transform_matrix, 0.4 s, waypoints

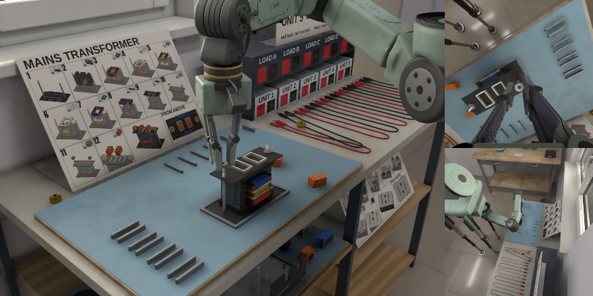R 538 186 140, 0 0 -100, 61 79 0, 15. Base. Camera 128 783 512, 51 -74 -44, -82 -57 0
matrix: -0.790 0.613 -0.001 0.538 0.613 0.790 0.003 0.186 0.002 0.001 -1.000 0.140; gripper: 0.015
base: 0.000 0.000 0.000

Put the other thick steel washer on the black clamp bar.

matrix: -0.790 0.613 -0.001 0.536 0.613 0.790 0.002 0.186 0.002 0.002 -1.000 0.132; gripper: 0.000
